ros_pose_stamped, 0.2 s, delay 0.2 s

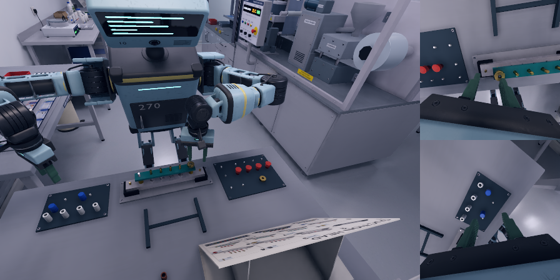R 410 -382 151, 0 0 -100, -71 -70 0, 52. L 427 89 129, 0 0 -100, -35 -94 0, 42. Base. Camera 947 -57 657, -73 27 -63, 30 95 6
right_pose: {position: {x: 0.4100, y: -0.3824, z: 0.1513}, orientation: {x: -0.922, y: 0.387, z: -0.001, w: 0.002}}
right_gripper: {position: 0.0521}
left_pose: {position: {x: 0.4273, y: 0.0891, z: 0.1286}, orientation: {x: -0.984, y: 0.180, z: 0.000, w: 0.000}}
left_gripper: {position: 0.0423}
base: {forward: 0.0000, left: 0.0000, turn_left: 0.000}

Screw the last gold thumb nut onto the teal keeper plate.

right_pose: {position: {x: 0.4101, y: -0.3821, z: 0.1512}, orientation: {x: -0.922, y: 0.387, z: 0.000, w: 0.001}}
left_pose: {position: {x: 0.4489, y: 0.1613, z: 0.1258}, orientation: {x: -0.996, y: -0.091, z: 0.000, w: -0.001}}
base: {forward: 0.0001, left: 0.0000, turn_left: 0.000}
